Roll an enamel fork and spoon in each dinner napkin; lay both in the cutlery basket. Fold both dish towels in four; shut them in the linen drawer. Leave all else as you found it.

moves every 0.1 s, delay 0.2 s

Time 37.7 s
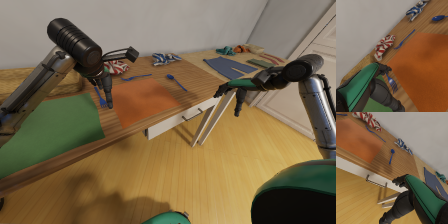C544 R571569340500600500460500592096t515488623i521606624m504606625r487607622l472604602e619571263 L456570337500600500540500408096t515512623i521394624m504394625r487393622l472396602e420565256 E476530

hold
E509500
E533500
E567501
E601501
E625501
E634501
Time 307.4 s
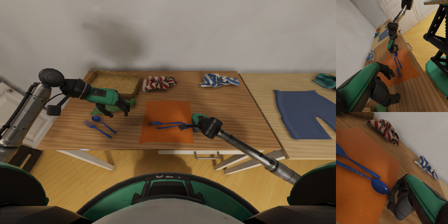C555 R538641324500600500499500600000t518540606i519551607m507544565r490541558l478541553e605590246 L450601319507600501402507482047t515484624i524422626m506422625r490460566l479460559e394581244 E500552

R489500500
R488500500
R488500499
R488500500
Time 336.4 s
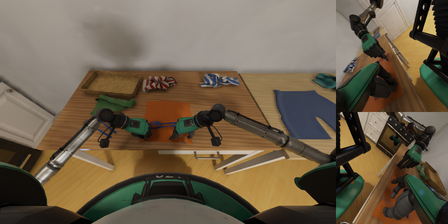C555 R520633307497600500400497499052t515511625i523602626m506554626r490540566l478539560e613577261 L475635306509600500400509499000t514459624i523454624m506452624r490457556l478458551e405592237 E500552

Rt500505500i500497500m500498500r500499500l501500500
Rt500505500i500499499
Rt499503500i500503498m500500501r500500501
hold
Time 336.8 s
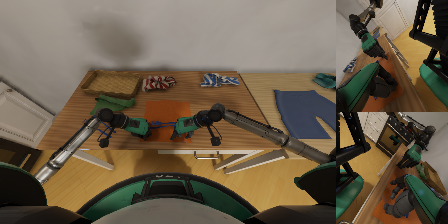C555 R520633307496600500400496499040t516518624i523596627m506550625r490540565l479539559e613577261 L475635306509600500400509499000t514459624i523454624m506452624r490457556l478458551e405592237 E500552

Rt500504500i501504498
Rt500504500i501505498
Rt500504500i501509498
Rt500504500
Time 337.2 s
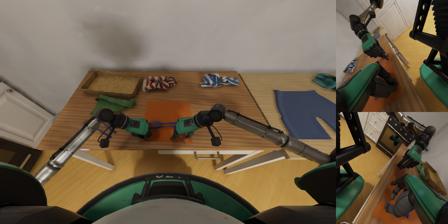C555 R520633307496600500400496499036t515522624i523595627m506550625r490540566l479539559e613577261 L475635306509600500400509499000t514459624i523454624m506452624r490457556l478458551e405592237 E500552

Rt500504500i500507498
Rt500504500
Rt500504500
Rt500503500
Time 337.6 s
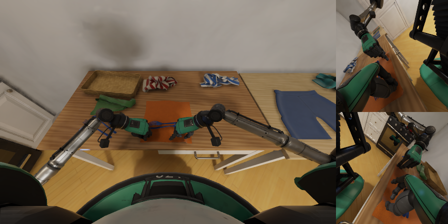C555 R520633307496600500400496499034t515527624i524602626m506550625r490540566l479539559e613577261 L475635306509600500400509499000t514459624i523454624m506452624r490457556l478458551e405592237 E500552

Rt500503500
Rt500503500
hold
Rt500502500
Rt500503500
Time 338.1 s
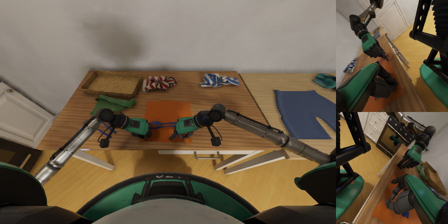C555 R520633307496600500400496499030t515531624i524602625m506550625r490540566l479539559e613577261 L475635306509600500400509499000t514459624i523454624m506452624r490457556l478458551e405592237 E500552

hold
Rt500503500
Rt499503500
hold
Rt500503500
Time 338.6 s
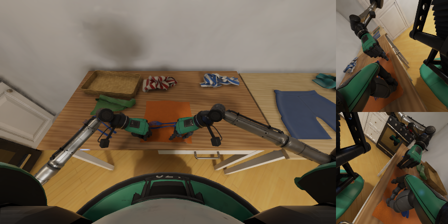C555 R520633307496600500400496499026t516535624i524602625m506550625r490540566l479539559e613577261 L475635306509600500400509499000t514459624i523454624m506452624r490457556l478458551e405592237 E500552

Rt500503500
Rt500503500
Rt500503500
Rt500503500
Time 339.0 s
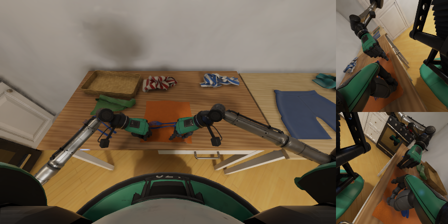C555 R520633307496600500400496499023t515538624i524602625m506550625r490540566l479539559e613577261 L475635306509600500400509499000t514459624i523454624m506452624r490457556l478458551e405592237 E500552

hold
Rt500506498i500497501m500496499r500500499l500500499
Rt500502500i500501500m500499500r500500501l500499500
Rt500502500i500498500
Rr500500501l500500501
Ri500499499
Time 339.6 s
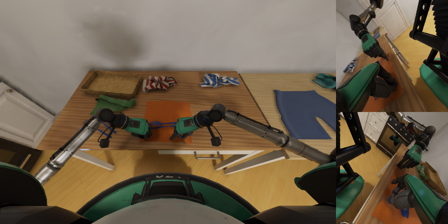C555 R520633307496600500400496499019t515542625i523601626m507551626r490540566l479539559e613577261 L475635306509600500400509499000t514459624i523454624m506452624r490457556l478458551e405592237 E500552

hold
hold
Rt500501499i501507498m500498499
Rt500508497i500504499m499495498r500500498l500500498
Rt501514494i500501500m499493496r500500497
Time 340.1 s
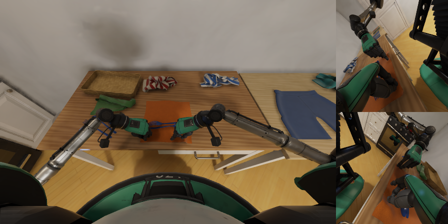C555 R520633307496600500400496499017t515542625i523595627m506551626r490540567l479539560e613577261 L475635306509600500400509499000t514459624i523454624m506452624r490457556l478458551e405592237 E500552

Rt501516493i500497501m499492495r500500497l501500497
Rr500500497l501501497
Rr500500497
Rt499505498r500500497l500500498
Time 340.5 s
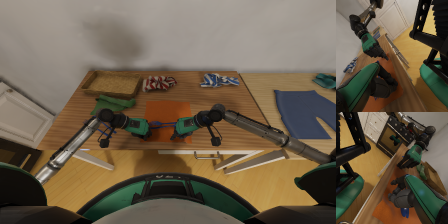C555 R520633307496600500400496499006t518551621i523596627m506548624r490540564l479539557e613577261 L475635306509600500400509499000t514459624i523454624m506452624r490457556l478458551e405592237 E500552

Rm500497499r500500497l500500498
Rr500500497l500500498
Rr500501497l500501498
Rl500501498
Rr500501498l500501498
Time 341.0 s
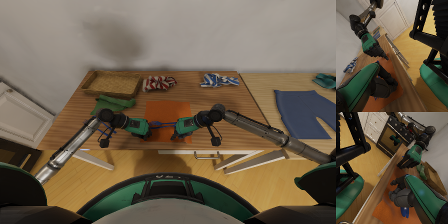C555 R520633307496600500400496499000t519555620i523595627m506545623r490540560l479540554e613577261 L475635306509600500400509499000t514459624i523454624m506452624r490457556l478458551e405592237 E500552

Rr500501498
Rl500501499
Rr499501499
Rr499502499
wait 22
Rt498499500i498502499m500500499
Rt498493501i498503499m500504500
Rt498490503i499492501
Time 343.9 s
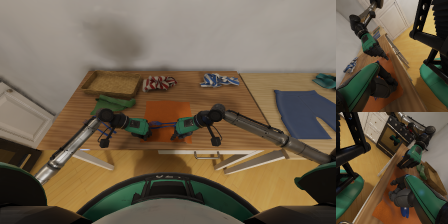C555 R520633307496600500400496499000t519555620i523595627m506545623r490543556l478542551e613577261 L475635306509600500400509499000t514459624i523454624m506452624r490457556l478458551e405592237 E500552

Rt496485505i502492501m500505501
Rt495483505i502492501m500505502
Rt495482505i501492501m499506503
Rt495482503i500492500m499506502
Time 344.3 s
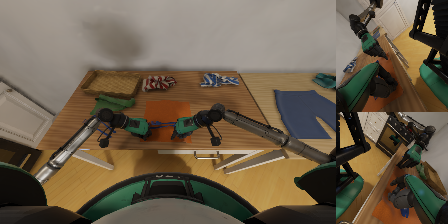C555 R520633307496600500400496499006t518548622i522590628m506547622r490543556l478542551e613577261 L475635306509600500400509499000t514459624i523454624m506452624r490457556l478458551e405592237 E500552

Rt496482502i499492500m499505501
Rt496482501i499492500m499504501
Rt497482500i499492500
Rt497482499i499492500
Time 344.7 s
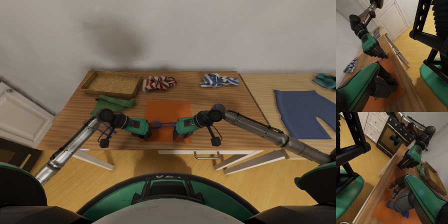C555 R520633307496600500400496499027t512526627i523580628m505555624r490543556l478542551e613577261 L475635306509600500400509499000t514459624i523454624m506452624r490457556l478458551e405592237 E500552

Rt497482497i499492499
Rt497483496i499492499
Rt498486496i500492499
R500501500500500501500i500492498
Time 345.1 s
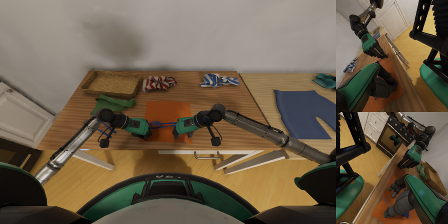C555 R520633307496600500400496499045t508503626i522571628m504557625r490543556l478542551e613577261 L475635306509600500400509499000t514459624i523454624m506452624r490457556l478458551e405592237 E500552

R500503500i500492498
R500504499500500502500t500499500i499494498
R499504499
R499502499500500501500
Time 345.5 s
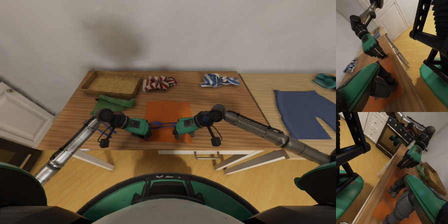C555 R520634307496600500400496499054t506490622i522560626m504557625r490543556l478542551e613577261 L475635306509600500400509499000t514459624i523454624m506452624r490457556l478458551e405592237 E500552

Rt500499500
R500500500
hold
R500500500
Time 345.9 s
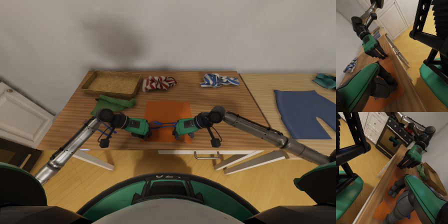C555 R520635307494600500400494499053t506489622i521557625m504557625r490543556l478542551e613577260 L475635306509600500400509499000t514459624i523453624m506452624r490457556l478458551e405592237 E500552

R499501499
R498503498
R498505498
R499505499
R499505499
R499505499
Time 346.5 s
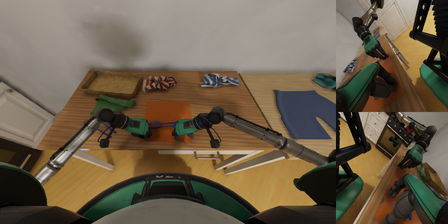C555 R519636306494600500400494499053t506489622i521557625m504557625r490543556l478542551e612578260 L475635306509600500400509499000t514459624i523453624m506452624r490457556l478458551e405592237 E500552

R499504499
hold
hold
Rt502504501
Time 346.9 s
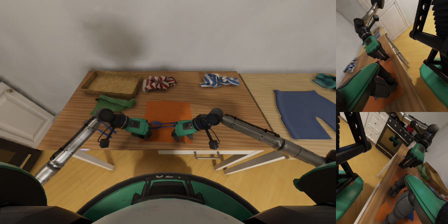C555 R519638306494600500400494499054t506488622i521557625m504557625r490543556l478542551e612578260 L475635306509600500400509499000t514459624i523453624m506452624r490457556l478458551e405592237 E500552

Rt503512503
Rt503517504
Rt502515503
Rt502515503
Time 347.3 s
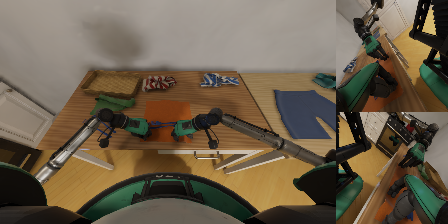C555 R519638306495600500400495499053t506489622i521557625m504557625r490543556l478542551e612578260 L475635306509600500400509499000t514459624i523453624m506452624r490457556l478458551e405592237 E500552

Rt502515502
Rt503515502
Rt503515502
Rt503515501
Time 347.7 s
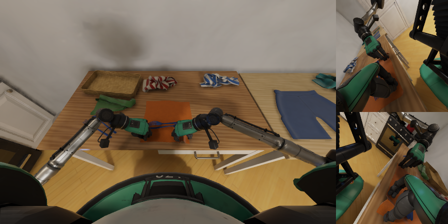C555 R519638306495600500400495499042t507500625i521557625m504557625r490543556l478542551e612578261 L475635306509600500400509499000t514459624i523453624m506452624r490457556l478458551e405592237 E500552

Rt503514501
Rt503514501
Rt504514500
Rt504514500
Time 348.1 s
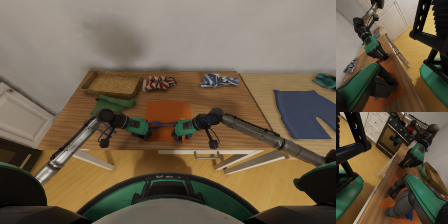C555 R519637306495600500400495499032t508510626i521557625m504557625r490543556l478542551e612578261 L475635306509600500400509499000t514459624i523453624m506452624r490457556l478458551e405592237 E500552

Rt504515500
R501504499t504514500
R502504499t504515499
R503504499t504515499
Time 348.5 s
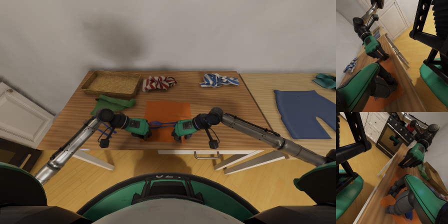C555 R519637306495600500400495499026t508516627i521557625m504557625r490543556l478542551e612578261 L475635306509600500400509499000t514459624i523453624m506452624r490457556l478458551e405592237 E500552

R503504498t505515498
R503504498t505515498
R503504498t505515497
R503504499t505515497
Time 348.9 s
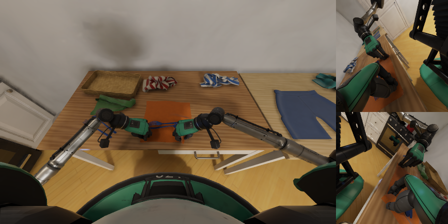C555 R521637307495600500400495499016t510526626i521557625m504557625r490543556l478542551e613577260 L475635306509600500400509499000t514459624i523453624m506452624r490457556l478458551e405592237 E500552

R503503499t505515496
Rt505514496
Rt504512496
Rt502506498
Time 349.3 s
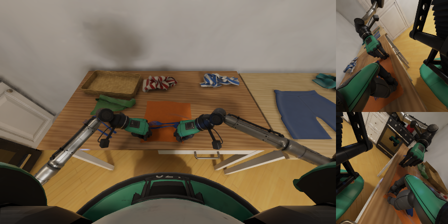C555 R522638306494600500400494499000t514543624i521558625m504557625r490543556l478542551e614577259 L475635306509600500400509499000t514459624i523453624m506452624r490457556l478458551e405592237 E500552

Rt500501499
Rt499499500
Rt499499500 Li498505497
Rt499499501i503497500m502497500r500497510l501497509
R501500500t499501501i503495500m502496500
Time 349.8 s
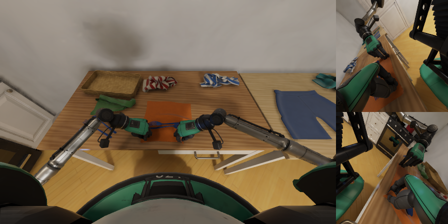C555 R522638306494600500400494499000t516544623i521559626m504557625r490543556l478542551e614577259 L475635306509600500400509499000t514459624i523453624m506452624r490457556l478458551e405592237 E500552

R501499500i502495500m502495500
Rt499503500i500493499m501494499
Rt500504500i500493499m500493499
Rt500502500i500493499m500495499
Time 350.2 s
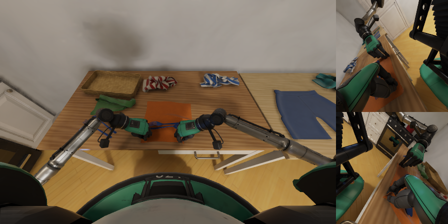C555 R522638306494600500400494499000t515543625i524556626m506556626r490540565l479539559e614577259 L475635306509600500400509499000t514459624i522453624m506452624r490457556l478458551e405592237 E500552

Rt500501499i499493498m499498498
Rt500509497i498493498m499492497l500500499
R501501500t501517495i497491497m499489496r500501498l500500498
Rt502523492i496489496m499487495r500500497l501500497
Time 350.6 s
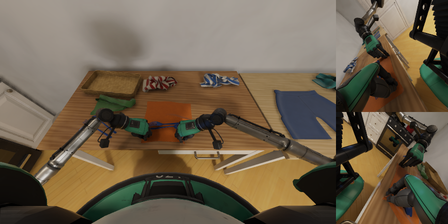C555 R522637306494600500400494499000t515541626i525552626m507554627r490540566l479539560e614577259 L475635306509600500400509499000t514459624i522453624m506452624r490457556l478458551e405592237 E500552

Rt502524492m499487494
Rr500500497l501501497
Rr500500497
Ri497488495l500500498
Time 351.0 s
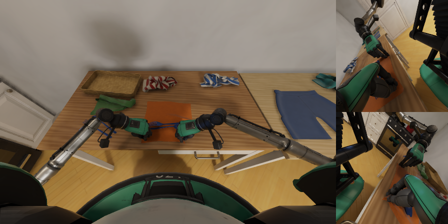C555 R522637306494600500400494499000t515542626i524551626m507552627r490540563l479539557e614577259 L475635306509600500400509499000t514459624i522453624m506452624r490457556l478458551e405592237 E500552

Rr500501497l500500498 Lt500506500i500496501m499496500
Rl500500498 Lt500510501
Rr500501497l500501498 Lt498514502
Rl500501498 Lt497518502i500496501m499495501
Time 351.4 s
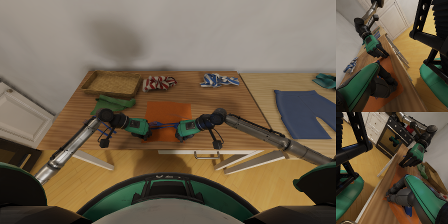C555 R522637306494600500400494499000t516542626i525551626m508553627r490540560l479539555e614577259 L475635306509600500400509499000t514460624i522453624m506452624r490457556l478458551e405592237 E500552

Rr500501498 Lt497518501m499495501
Rl500501499 Lt497518500i500496501m499495501
Rr500501499l500501499 Lt497517499i500496501
Rr500501499 Lt498513499
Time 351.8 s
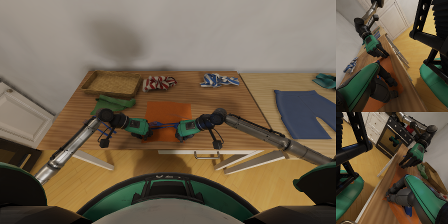C555 R522637306494600500400494499000t516542626i525551626m508553627r490541557l478541552e614577259 L475635306509600500400509499014t511479626i521454624m504446624r490457556l478458551e405592237 E500552

Lt498510499i500497501
Lt499507499
Lt499506499
Lt499506499
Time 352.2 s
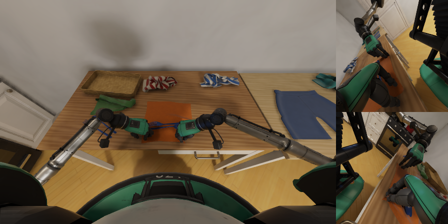C555 R522637306494600500400494499000t516542626i525551626m508553627r490543556l478542551e614577259 L475635306509600500400509499033t508496625i521454624m504443625r490457556l478458551e405592237 E500552

Lt499505499i500497501
Lt499505499
L502500500t499505499i500497501
L507500501i500497501
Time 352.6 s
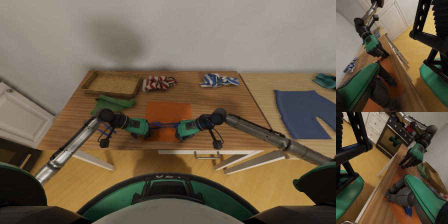C555 R522637306494600500400494499000t516542626i525551626m508553627r490543556l478542551e614577259 L475635306509600500400509499041t507504624i521453624m504443625r490457556l478458551e405592237 E500552

L511500501500500501500t499504499i500497501
L513501500i500497501
L514501500500500501500i500497501
L513501500500500501500i500497501
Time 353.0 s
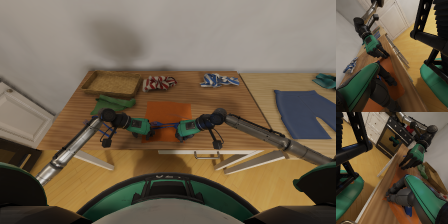C555 R522637306494600500400494499000t516542626i525551626m508553627r490543556l478542551e614577259 L477635306509600500400509499047t506509623i520451625m504443625r490457556l478458551e406593238 E500552

L513501500500500502500i500497501
L513501499i500497501
L510500499i500497501
L505500499i500497501
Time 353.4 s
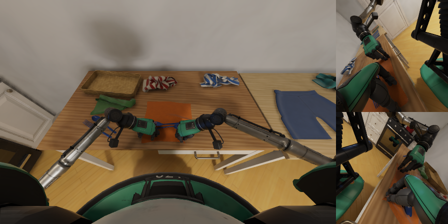C555 R522637306494600500400494499000t516542626i525551626m508553627r490543556l478542551e614577259 L483635306507600500400507499051t506511622i520447626m504443625r490457556l478458551e409595241 E500552

Li501497501
Li501497501
Li500497501
L500501500i500497500
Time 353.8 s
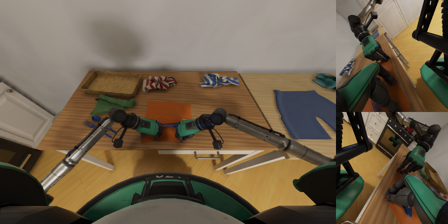C555 R522637306494600500400494499000t516542626i525551626m508553627r490543556l478542551e614577259 L485636306506600500400506499053t505511622i521442628m504443625r490457556l478458551e411596241 E500552

L500503500i500497500
L501505501
L501506501i500496501
L500505501i500496501
hold
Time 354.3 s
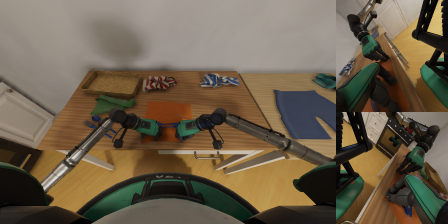C555 R522637306494600500400494499000t516542626i525551626m508553627r490543556l478542551e614577259 L485637306507600500400507499053t505511622i521443627m504443625r490457556l478458551e411596241 E500552

hold
Li500497500
Lt502497501
Lt503491502
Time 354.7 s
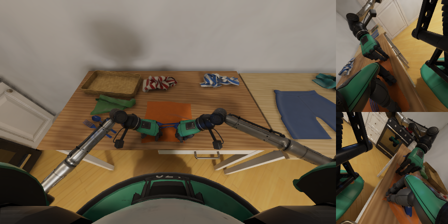C555 R522637306494600500400494499000t516542626i525551626m508553627r490543556l478542551e614577259 L486638307507600500400507499054t505511622i521441628m504443625r490457556l478458551e411596241 E500552

Lt503482504
Lt502484503
Lt501486503
Lt501485502i501497501
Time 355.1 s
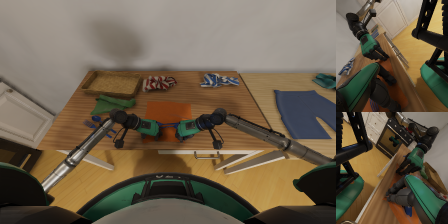C555 R522637306494600500400494499000t516542626i525551626m508553627r490543556l478542551e614577259 L485638307506600500400506499046t507503624i521443627m504443625r490457556l478458551e411596241 E500552

Lt502485502
L501503500t502485502i501497501
Lt503486501i500497500
Lt503485501i500497500
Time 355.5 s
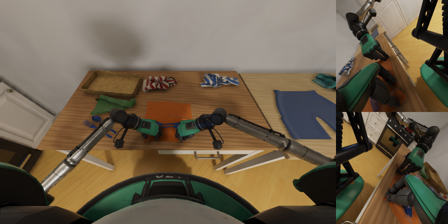C555 R522637306494600500400494499000t516542626i525551626m508553627r490543556l478542551e614577259 L485637307505600500400505499038t506494626i521440628m504443625r490457556l478458551e411596242 E500552

Lt503485501
Li500496501
hold
hold
